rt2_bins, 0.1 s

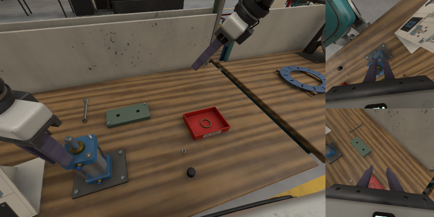R 539 -226 259, 35 35 -87, 70 -71 0, 50. L 309 185 198, 0 0 -100, 38 93 0, 21. Base. Camera 147 -16 493, 66 -14 -74, -20 -98 0

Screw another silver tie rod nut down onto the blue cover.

0 128 128 128 128 128 128 156 128 128 129 128 128 172 213 128 128 128
